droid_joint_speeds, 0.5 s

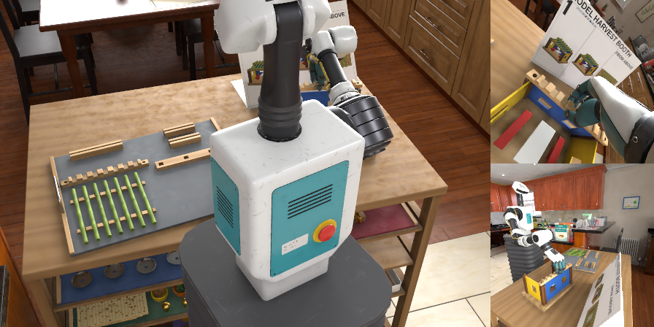R joints 41 34 63 27 -71 -1, 585 -532 166, 0 0 -100, 97 -24 0, 14, tips 16 33 124, 20 63 125, 4 61 125, -12 58 121, -27 59 110. Torso joints 455. Base. Camera -593 379 1076, 67 -37 -64, -50 -87 -2

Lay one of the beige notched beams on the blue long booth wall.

[-0.01, 0.00, -0.03, 0.03, 0.04, 0.00, 1.00, -0.002, 0.000, 0.000, 0.000, 0.000, 0.000, 0.000, 0.000, 0.000, 0.000, 0.000, 0.000, 0.000, 0.000, 0.000, 0.000, 0.000, 0.000, 0.000]
